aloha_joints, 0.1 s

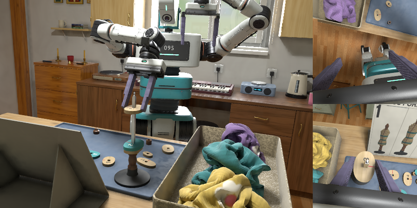R joints 107 13 -105 65 -105 77 -103, 693 -138 265, 53 -23 -82, -40 -92 0, 56. L joints 127 31 -70 105 -45 115 -90, 280 120 455, 0 0 -100, 0 -100 0, 128. Torso joints 399. Base. Camera 1606 -98 514, -97 3 -25, 2 100 4
[2.215, 0.546, -1.218, 1.825, -0.786, 2.005, -1.575, 1.00, 1.863, 0.231, -1.839, 1.132, -1.825, 1.348, -1.795, 0.44, 0.399, 0.000, 0.000, 0.000]

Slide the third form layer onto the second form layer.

[2.216, 0.546, -1.218, 1.825, -0.786, 2.005, -1.575, 1.00, 1.825, 0.240, -1.859, 1.160, -1.856, 1.314, -1.753, 0.36, 0.399, 0.000, 0.000, 0.000]
